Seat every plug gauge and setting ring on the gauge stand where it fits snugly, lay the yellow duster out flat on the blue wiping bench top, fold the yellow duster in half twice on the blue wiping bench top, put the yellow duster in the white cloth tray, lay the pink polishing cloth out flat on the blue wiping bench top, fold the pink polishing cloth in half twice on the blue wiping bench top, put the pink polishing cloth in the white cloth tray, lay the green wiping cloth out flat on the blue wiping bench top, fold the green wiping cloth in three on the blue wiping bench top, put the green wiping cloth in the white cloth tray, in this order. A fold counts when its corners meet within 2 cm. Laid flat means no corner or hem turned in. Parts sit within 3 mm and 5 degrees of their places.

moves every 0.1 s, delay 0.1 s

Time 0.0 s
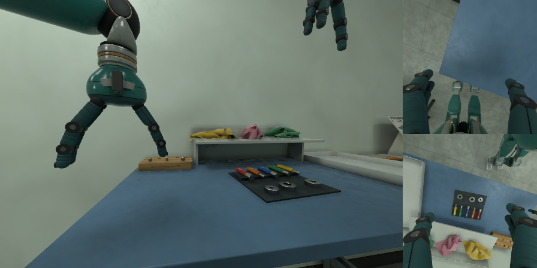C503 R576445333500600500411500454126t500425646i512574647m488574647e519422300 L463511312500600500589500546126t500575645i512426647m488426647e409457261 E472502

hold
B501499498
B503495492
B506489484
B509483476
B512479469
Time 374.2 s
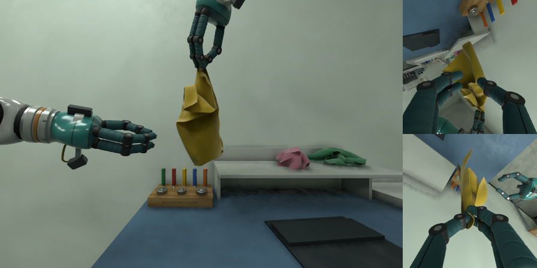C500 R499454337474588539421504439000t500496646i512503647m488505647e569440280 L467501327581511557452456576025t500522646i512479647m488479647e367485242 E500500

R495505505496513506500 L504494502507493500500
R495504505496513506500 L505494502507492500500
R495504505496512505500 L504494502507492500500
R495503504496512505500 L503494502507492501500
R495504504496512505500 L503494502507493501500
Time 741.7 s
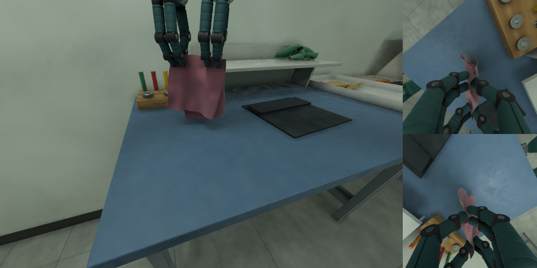C535 R507506331495600508470506405000t500487645i512503645m488504646e572440286 L488506336506600503530495595000t500509645i512491647m488493647e425448289 E500534

R502500511505488499500 L501500502505488499500
R501499510505488499500 L501500502505488498500
R501499510505488499500 L500501503505488498500
R502500510504489499500 L500501502504489499500
R502501508503491499500 L500500502503491499500
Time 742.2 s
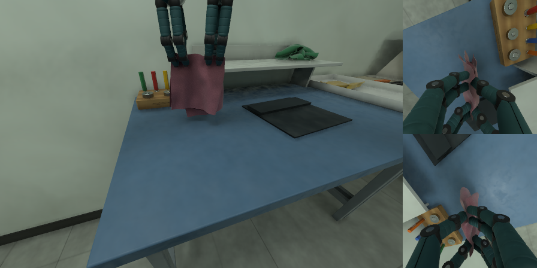C535 R508506336494599515490514402000t500487645i512503645m488504646e573441286 L489506338507599513510486598000t500509645i512492647m488493647e423447288 E500534

R502500505503494499500 L501499502502494499500e500495499
L500500501502497500500
R500500500 L500500500501499500500
R499500500500500500500
hold
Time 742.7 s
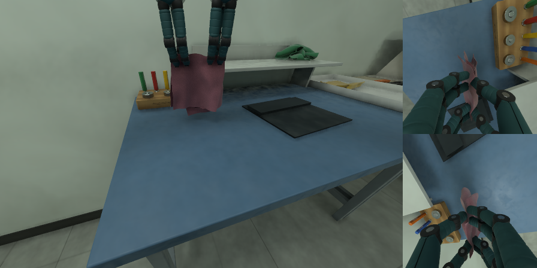C535 R508506339494598518499518402000t500487645i512503645m488504646e573441286 L489506339506598518500482598000t500509645i512492647m488493647e423445287 E500534

R500500500
hold
E500491
E500473
E500458
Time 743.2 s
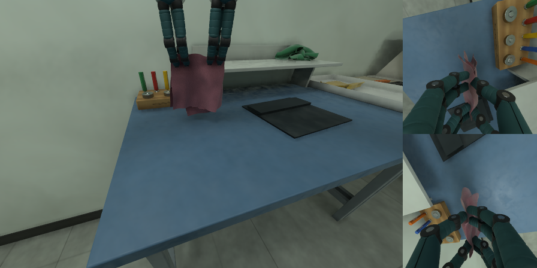C535 R508506339494598518499518402000t500487645i512503645m488504646e573441286 L489506339507598518500482598000t500509645i512492647m488493647e423445287 E500534

E500459
hold
hold
hold
hold
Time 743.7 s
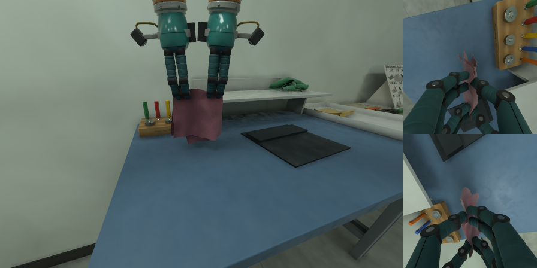C525 R510512338494598518500518402000t500487645i512503645m488504646e575448286 L491513338507598518500482598000t500509645i512492647m488493647e424451286 E500524

hold
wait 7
R500495500 L500495500
R501489499 L499489499
R501479497501500500500 L499479496502500500500
R501470495502499500500 L500471492
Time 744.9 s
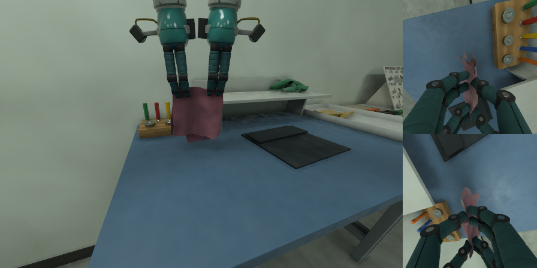C524 R510509338494598518500518402000t500487645i512503645m488504646e575447285 L490510338507598518500482598000t500509645i512492647m488493647e424451286 E500524

R501463494503500500500 L499463491502499500500
R501460493503500500500 L498459491503500500500
R500459494502500500500 L499458493503500500500
R500459495502500500500 L500460494502500500500
R500462495502500499500 L501462495502500501500
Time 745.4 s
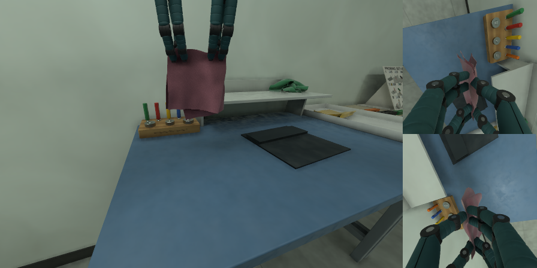C524 R510489335493597523500523403000t500487645i512502645m488504646e577437282 L490489334507597523500477597000t500509645i512492647m488493647e422441282 E500524

R499466495502500499500 L500464495502500501500
R499475496502500500500 L500474496
R500485497 L499485498501500500500
R500494499 L500494500
L500498500
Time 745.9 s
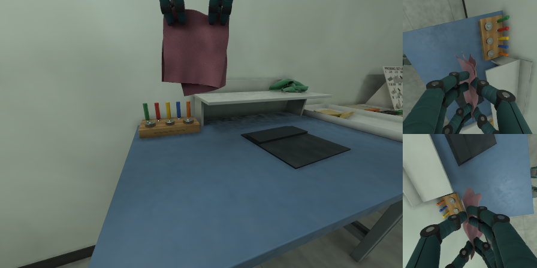C524 R510475333494596526500526403000t500487645i512502645m488504646e576430279 L490475332506596526500474597000t500509645i512492647m488493647e423433280 E500524

R500500500
hold
hold
hold
hold
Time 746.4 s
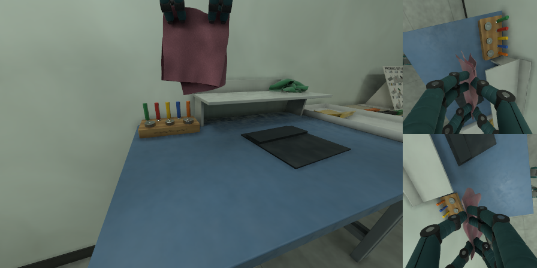C524 R510475333494596526500526403000t500487645i512502645m488504646e576430278 L490475332506596526500474597000t500509645i512492647m488493647e423433280 E500524

hold
hold
hold
Ri500492496m500491495
Rt500506497i500500498m500499498
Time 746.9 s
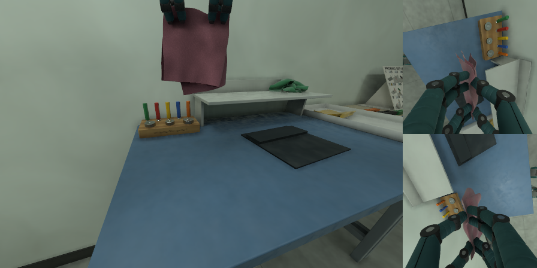C524 R510475333494596526500526403000t500487645i512502645m488504646e576430278 L490475332506596526500474597000t500509645i512492647m488493647e423433280 E500524

Rt500495500i500513501m500512500
Rt500489501i500520501m500518501
Rt500487502i500519502m500518502
Rt500492501i500511501m500511501
hold
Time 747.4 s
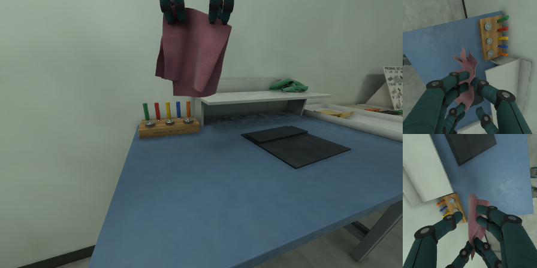C524 R510475333494596526500526403029t500476645i512522647m488522647e576430278 L490475332506596526500474597000t500509645i512492647m488493647e423433280 E500524

hold
R501500500500500501500 L500499500
R506499499500499503500 L499496499501503500500
R512497498499499507500 L498491498502506501500
R521496498498497512500e534505492 L497485496502510503500
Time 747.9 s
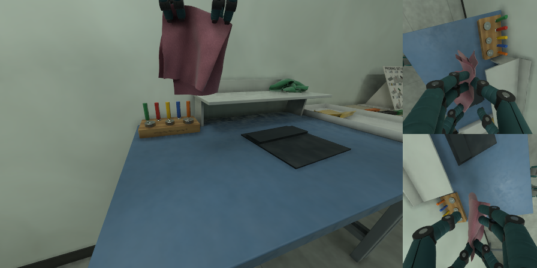C524 R512474332489596525500525403031t500475645i512523647m488523647e581431277 L490473331507596527504473596000t500509645i512492647m488493647e422433279 E500524

R527496498497496515500 L497482495503514504500
R528496498497496516500 L498481495503517504500
R524497498497497515500 L498483496503518505500
R516498499497497513500 L498487498502518506500
R511499499498498511500 L498491499502518506500
